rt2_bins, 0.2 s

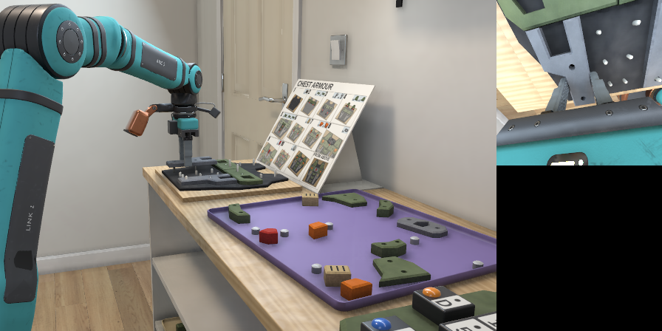R 397 668 52, 0 -1 -100, 23 -97 1, 39. Base. Camera 372 -739 333, 14 97 -21, 99 -14 0

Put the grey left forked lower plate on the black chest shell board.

0 129 128 124 128 128 128 188 128 128 128
